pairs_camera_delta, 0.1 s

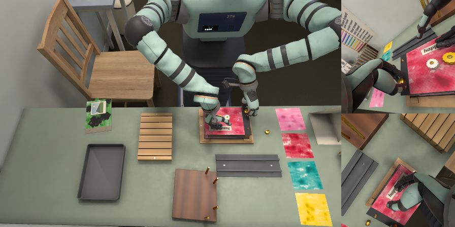R 211 46 850, 83 41 38, -51 26 82, 36, tips 13 15 105, 20 63 105, 5 63 105. L 313 -9 889, 5 45 89, -47 -78 42, 10, tips 13 -26 104, 20 -49 105, 5 -50 105. Base. Camera 883, -5 -45 -89

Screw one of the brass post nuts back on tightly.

R: position x=-1 y=+2 z=+3 rotation rx=+0.0 ry=+0.2 rz=-0.1 grip=+7 thumb thumb_x=+0 thumb_y=+1 thumb_z=+0 index index_x=+0 index_y=+0 index_z=+0 middle middle_x=+0 middle_y=+14 middle_z=+1 | L: position x=+0 y=+1 z=+2 rotation rx=+0.1 ry=+0.0 rz=+0.0 grip=-10 thumb thumb_x=+0 thumb_y=-9 thumb_z=-3 index index_x=-1 index_y=+5 index_z=-2 middle middle_x=+0 middle_y=+5 middle_z=-2 | base forward=+0 left=+0 turn_left=+0.0
